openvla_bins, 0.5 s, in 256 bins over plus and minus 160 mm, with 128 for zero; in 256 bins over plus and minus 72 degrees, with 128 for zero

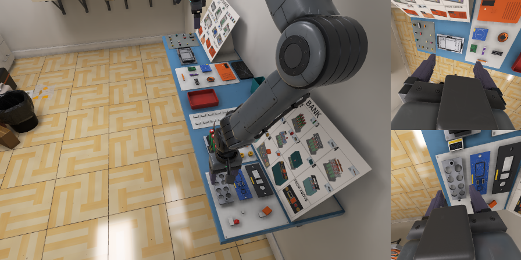R 94 164 832, 0 68 73, 98 -16 15, 63. L 2 -564 1222, 1 38 93, 12 92 -37, 94. Base. Camera 1622, 0 -68 -73

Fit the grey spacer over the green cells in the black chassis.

129 137 137 128 128 128 170 128 128 128 128 128 128 255 128 128 128
